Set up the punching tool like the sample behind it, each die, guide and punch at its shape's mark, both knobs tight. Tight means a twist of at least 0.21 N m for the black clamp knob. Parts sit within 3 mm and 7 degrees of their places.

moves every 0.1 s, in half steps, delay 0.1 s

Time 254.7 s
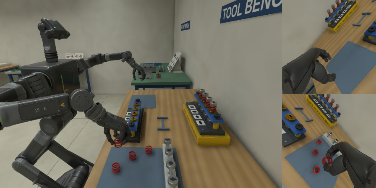C521 R474597382500600500598500522026t515526624i523567625m506567625r490542556l478542551e385546338 L492586569501600500407501537050t515486624i524420625m506420625r490460566l479461560e399546609

R518500617e586470523
R518498617 Le500498498
R516496617
R514498617
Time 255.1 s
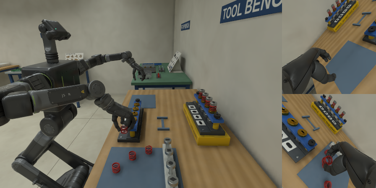C521 R478597406500600500598500522026t515526624i523567625m506567625r490542556l478542551e403539344 L492586569501600500407501537050t515486624i524420625m506420625r490460566l479461560e399547609

R514500617
R516498619502500498500
R516498617e595478576
R514498617
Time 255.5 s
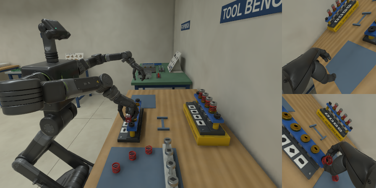C521 R481597429501600500598499522026t515526624i523567625m506567625r490542556l478542551e423536356 L492586569501600500407501537050t515486624i524420625m506420625r490460566l479461560e399547609

R513496615
R513496615
R515498613e570488602
R516498617 Le500498498
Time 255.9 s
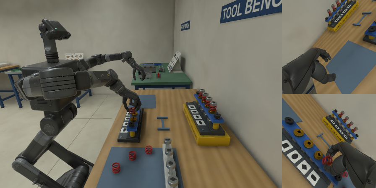C521 R484597453501600500598499522026t515526624i523567625m506567625r490542556l478542551e439533375 L492586569501600500407501537050t515486624i524420625m506420625r490460566l479461560e399547609

R515498615
R513494615
R510502604
R511502593
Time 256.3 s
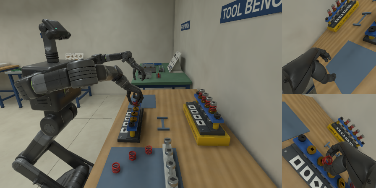C521 R487597476500600500598499522026t515526624i523567625m506567625r490542556l478542551e448533396 L492586569501600500407501537050t515486624i524420625m506420625r490460566l479461560e399547609

R509506567500500498500
R504510542
R500506518t499513497m500493497r500501500
hold
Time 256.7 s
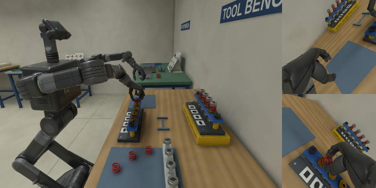C521 R489599489501600500598499522026t515526624i523567625m506567625r490542556l478542551e451535406 L492586569501600500407501537050t515486624i524420625m506420625r490460566l479461560e399547609

hold
hold
R498498498
hold
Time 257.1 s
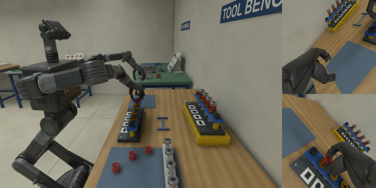C521 R489599489501600500598499522026t514526624i523567625m506567625r490543556l478542551e451535406 L492586569501600500407501537050t515486624i524420625m506420625r490460566l479461560e399546609

hold
R496498497
hold
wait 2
R496500499t502513497
